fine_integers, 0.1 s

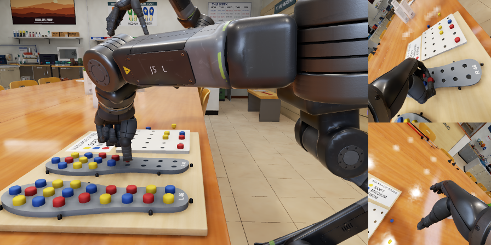R 582 -117 323, 0 0 -100, 100 0 0, 96, tips 15 -12 123, 21 106 124, 4 106 125, -13 107 122, -28 104 102. L 497 261 33, 0 0 -100, -34 94 0, 4, tips 18 -33 106, 18 -59 109, 7 -45 63, -10 -43 56, -22 -42 51. Camera 346 770 230, 6 -97 -22, -100 -6 1
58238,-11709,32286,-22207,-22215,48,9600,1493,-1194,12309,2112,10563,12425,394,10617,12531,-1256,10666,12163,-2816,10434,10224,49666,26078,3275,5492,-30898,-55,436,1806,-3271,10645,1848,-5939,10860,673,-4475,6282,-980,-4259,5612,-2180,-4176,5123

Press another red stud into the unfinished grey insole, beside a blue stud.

58235,-11721,32287,-22208,-22217,27,9600,1493,-1193,12310,2113,10562,12425,393,10616,12531,-1256,10666,12164,-2816,10434,10224,49666,26054,2892,5490,-30896,-58,0,1816,-3980,10302,1997,-5124,10375,673,-4477,6273,-991,-4218,5619,-2114,-4091,5196
